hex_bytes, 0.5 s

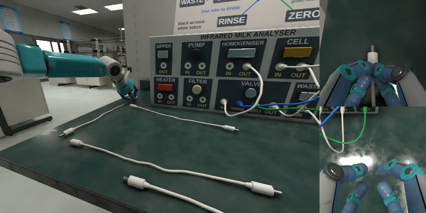R 469 -39 137, 18 82 54, 49 40 -77, 22, tips 0 -18 123, 18 0 123, 0 18 123, -18 0 123. L -137 173 659, 24 71 67, 83 -50 24, 2, tips 0 6 123, 7 0 123, 0 -10 122, -11 0 122. Base. Head 19 19. Camera 191, 0 32 95, 100 0 0

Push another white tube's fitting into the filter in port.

800800800800800800D228008008008008008008008008008008008008A68BE6847EB7E282AFFF8008008007E68007E68008147F88228007F2800800800800800
